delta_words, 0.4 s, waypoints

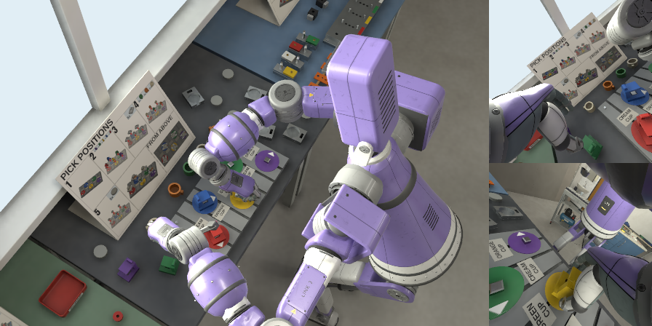R 28 1565 705, 0 100 1, 98 0 -18, 44, tips 15 17 124, 23 76 125, 6 76 125, -10 43 55. L -166 1442 512, 0 100 0, 75 1 -66, 56, tips 15 -11 125, 24 -82 126, 6 -82 125, -10 -41 66. Base. Camera 1623, 2 89 46, 100 -2 0

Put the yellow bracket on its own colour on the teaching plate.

R down 9 tipaway 0 close 14t504535490i499482496m499483494r500500500 L right 0 tipaway 0 open 1t500501500i500499500r500500500 B499500500
